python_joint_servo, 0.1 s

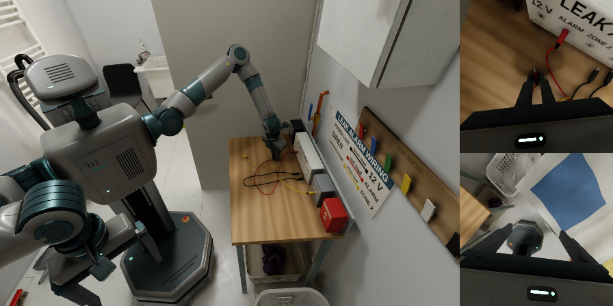R joints 115 30 -89 108 -65 95 -100, 512 -101 349, 0 0 -100, 0 -100 0, 128. L joints 17 111 -65 114 76 -43 109, 273 708 15, 1 21 -98, 100 -3 0, 18. Torso joints 622. Base. Camera 816 -8 848, -60 44 -66, 65 76 -8
right.servo_j([2.011, 0.524, -1.561, 1.892, -1.136, 1.665, -1.750])
right.gripper.move(0.128)
left.servo_j([0.301, 1.943, -1.127, 1.996, 1.321, -0.753, 1.902])
left.gripper.move(0.018)
torso.move(0.622)
base.move(0.000, 0.000, 0.000)

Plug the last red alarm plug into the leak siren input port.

left.servo_j([0.301, 1.942, -1.126, 1.994, 1.324, -0.753, 1.899])
left.gripper.move(0.000)
